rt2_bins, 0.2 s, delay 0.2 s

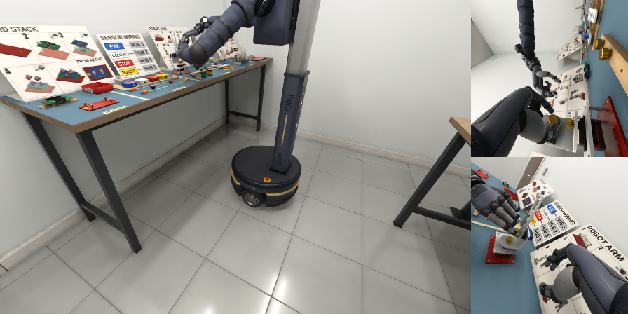R 706 -52 984, 15 21 -97, 55 79 26, 33, tips 15 23 124, 24 71 125, 7 71 125, -10 40 66, -21 39 59. L 649 90 961, 90 -24 -37, 0 85 -53, 12, tips 14 -27 125, 18 -65 126, 6 -43 73, -10 -40 65, -22 -39 58. Base. Camera -370 1202 1127, 39 -73 -55, -88 -48 2

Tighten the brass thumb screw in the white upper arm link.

0 128 128 128 128 128 128 168 128 128 128 128 128 128 128 128 128 128 128 128 128 128 128 128 126 129 175 127 126 255 131 106 119 131 151 119 128 128 125 128 128 125 129 127 126 128 128 128
